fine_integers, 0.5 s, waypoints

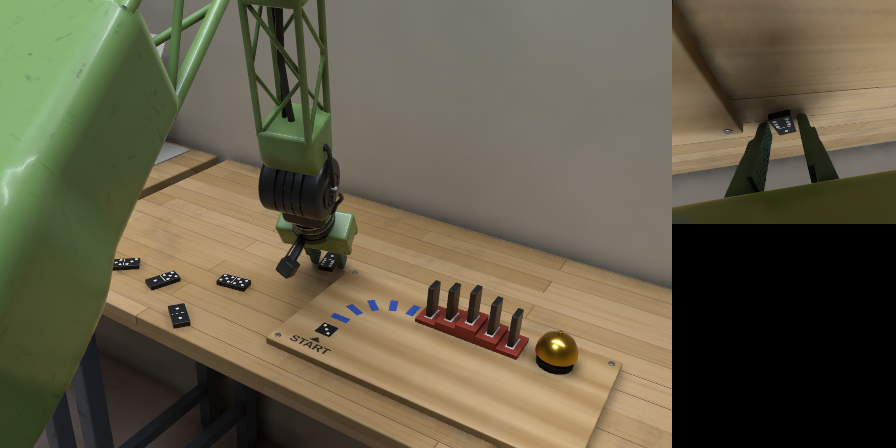R 915 -240 6, 55 -19 -82, 33 95 0, 33. Base. Camera -56 -223 579, 89 -2 -46, -1 -100 2
91514,-23964,641,4210,24972,-1280,3344,0,0,0

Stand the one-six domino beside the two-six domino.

91501,-23965,696,4212,24974,-1278,1444,-4,2,-2
